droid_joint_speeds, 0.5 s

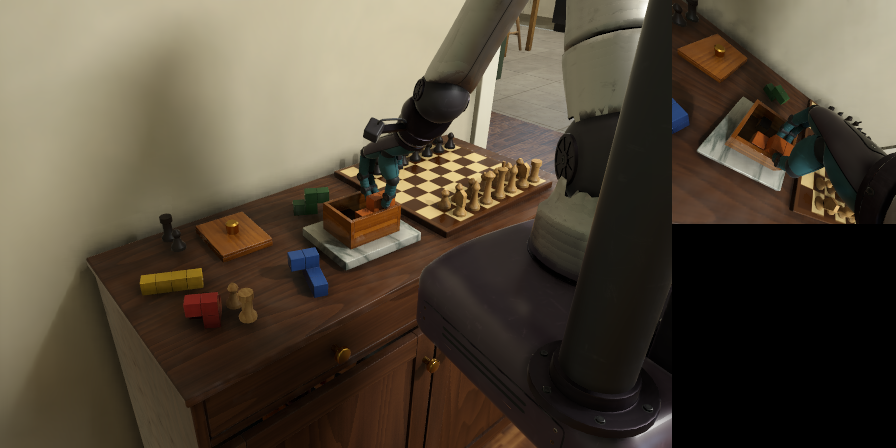R joints 28 35 25 125 10 -14 -30, 508 -7 92, 0 0 -100, 99 12 0, 19, tips 15 29 124, 24 64 125, 6 64 125, -10 42 56, -22 42 51. Torso joints 678. Base. Camera -211 449 537, 77 -39 -51, -46 -89 -1

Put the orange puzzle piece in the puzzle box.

[0.01, 0.02, 0.00, 0.00, -0.01, -0.01, 0.00, 0.96, 0.000, 0.000, 0.000, 0.000, 0.000, 0.000, 0.000, 0.000, 0.000, 0.001, 0.002, -0.001, 0.000, 0.000, 0.000, 0.000, 0.000, 0.000, 0.000]
